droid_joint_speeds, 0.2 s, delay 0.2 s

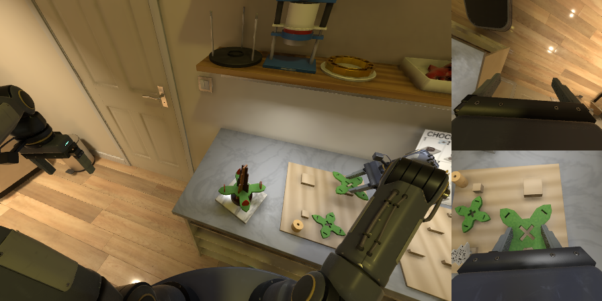R joints 39 54 -30 46 39 92 46, 469 -553 948, 18 55 -82, 95 -31 0, 61. L joints 4 11 -25 78 -13 82 -28, 400 462 1165, 0 0 -100, 0 100 0, 110. Torso joints 568. Base. Camera 54 -3 1584, 70 -2 -71, -3 -100 0

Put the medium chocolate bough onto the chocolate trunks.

[-0.34, -0.44, -0.06, 0.70, -0.17, -0.22, -0.08, 0.47, 0.00, 0.00, 0.00, 0.00, 0.00, 0.00, 0.00, 0.00, -0.001, 0.000, 0.000, 0.00]
